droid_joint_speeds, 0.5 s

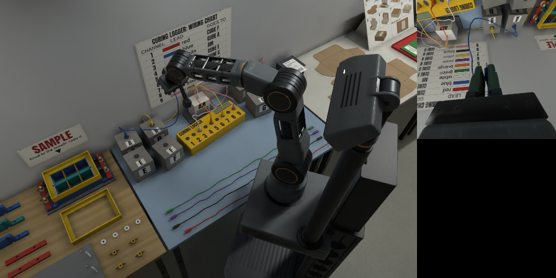R joints 8 6 94 -14 52 27, 545 -104 430, 43 -25 -87, 49 87 -1, 11. Torso joints 549. Base. Camera 79 667 1242, 24 -57 -78, -94 -34 -4

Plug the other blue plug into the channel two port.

[0.27, 0.28, -0.20, -0.07, -0.05, 0.16, 1.00, 0.000, 0.000, 0.000, 0.000]
